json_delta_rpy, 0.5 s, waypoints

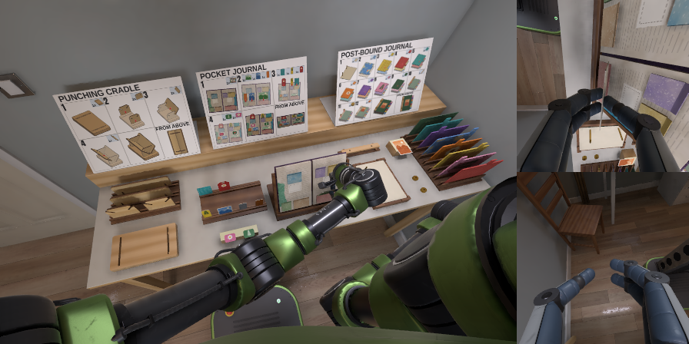R 59 -604 998, -71 -1 -71, 3 100 -4, 21, tips 0 -20 145, 12 18 147, -12 18 146. L 426 -345 976, 15 -6 -99, 99 6 15, 0, tips 0 8 145, 12 -7 146, -12 -7 146. Base. Camera 100 -16 1704, 52 -9 -85, -18 -98 0

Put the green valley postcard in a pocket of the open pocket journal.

{"right": {"position": {"x": 0.1, "y": 0.4, "z": 0.2}, "thumb": {"thumb_x": 0.0, "thumb_y": 0.4, "thumb_z": 0.4}, "index": {"index_x": 0.0, "index_y": -0.8, "index_z": 0.2}, "middle": {"middle_x": 0.0, "middle_y": 0.2, "middle_z": -0.1}}, "left": {"position": {"x": 12.0, "y": -12.3, "z": -12.0}, "rotation": {"roll": -0.3, "pitch": -0.1, "yaw": 0.0}, "thumb": {"thumb_x": 0.0, "thumb_y": -5.6, "thumb_z": -2.5}, "index": {"index_x": 0.0, "index_y": 3.8, "index_z": -1.6}, "middle": {"middle_x": 0.0, "middle_y": 4.5, "middle_z": -1.8}}, "base": {"forward": 0.0, "left": 0.1, "turn_left": 0.0}}
